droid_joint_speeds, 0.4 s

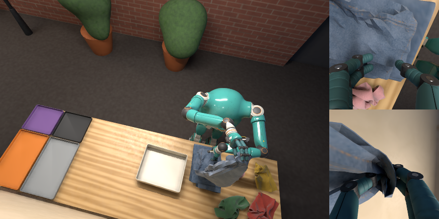R joints 123 49 -56 79 -150 50 -123, 603 -47 1628, 91 26 33, -34 0 94, 2, tips 0 -9 144, 12 9 148, -12 10 149. L joints 88 32 -71 103 -95 89 -79, 390 -18 934, 1 -5 -100, -98 -22 0, 42, tips 0 30 145, 12 -29 147, -12 -29 147. Torso joints 483. Base. Camera 904 -411 2483, -48 -7 -87, -23 97 5

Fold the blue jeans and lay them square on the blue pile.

[0.00, 0.01, 0.00, 0.00, 0.00, 0.00, 0.00, 1.00, 0.000, 0.000, 0.000, 0.000, 0.000, 0.000, 0.000, 0.000, 0.000, -0.10, -0.17, -0.18, -0.17, -0.15, -0.08, -0.10, 0.67, 0.000, 0.000, 0.000, 0.000, 0.000, 0.000, 0.000, 0.000, 0.000, 0.000, 0.000, 0.000, 0.000]
